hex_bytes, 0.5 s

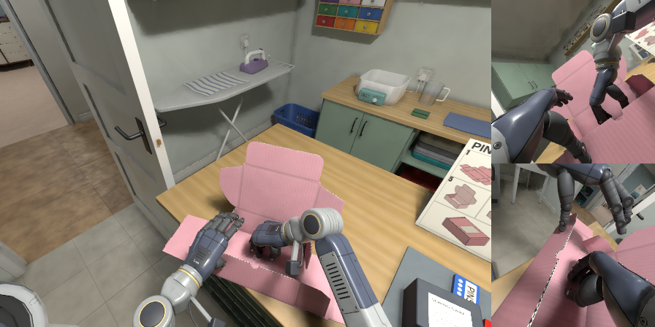R 53 622 331, 0 100 1, -90 -1 44, 15, tips 15 32 124, 21 62 125, 4 62 125, -13 63 122, -28 64 109. L -37 539 326, 37 66 65, -33 75 -57, 96, tips 13 18 119, 22 -106 124, 4 -106 125, -13 -107 122, -28 -104 102. Base. Head 14 40. Camera 1490, 0 65 76, 100 0 0

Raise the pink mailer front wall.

8067FD7FC800800800D018007F18058008008008008008008008008008008008007C081098D73F78278A00080E8027FE800800800800800800800800800800800800800800800800800
